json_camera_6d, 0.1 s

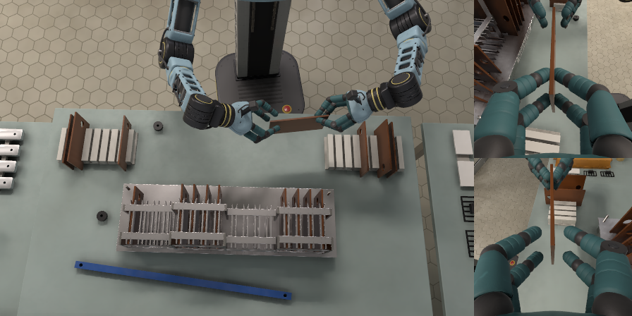R 92 -95 1102, 84 9 54, 9 95 -29, 25, tips 19 -21 130, 19 21 131, -19 21 131, -19 -21 131. L 236 -109 1109, -81 27 52, -11 -94 31, 0, tips 19 6 130, 19 -8 131, -19 -7 130, -19 7 130. Base. Camera 1243, -1 -31 -95
{"right": {"position": [0.092, -0.095, 1.102], "rotation": [0.543, -0.290, -0.788, 0.089, 0.953, -0.290], "gripper": 0.025, "thumb": [0.019, -0.021, 0.130], "index": [0.019, 0.021, 0.131], "middle": [-0.019, 0.021, 0.131], "ring": [-0.019, -0.021, 0.131]}, "left": {"position": [0.236, -0.109, 1.109], "rotation": [-0.573, -0.197, -0.796, -0.113, -0.943, 0.314], "gripper": 0.000, "thumb": [0.019, 0.006, 0.130], "index": [0.019, -0.008, 0.131], "middle": [-0.019, -0.007, 0.130], "ring": [-0.019, 0.007, 0.130]}, "base": [0.000, 0.000, 0.000]}

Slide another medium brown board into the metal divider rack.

{"right": {"position": [0.102, -0.092, 1.109], "rotation": [0.542, -0.291, -0.789, 0.085, 0.952, -0.293], "gripper": 0.025, "thumb": [0.019, -0.021, 0.130], "index": [0.019, 0.021, 0.131], "middle": [-0.019, 0.021, 0.131], "ring": [-0.019, -0.021, 0.131]}, "left": {"position": [0.236, -0.109, 1.108], "rotation": [-0.572, -0.197, -0.797, -0.113, -0.943, 0.314], "gripper": 0.000, "thumb": [0.019, -0.017, 0.116], "index": [0.019, 0.030, 0.102], "middle": [-0.019, 0.027, 0.104], "ring": [-0.019, -0.027, 0.106]}, "base": [0.000, 0.000, 0.000]}
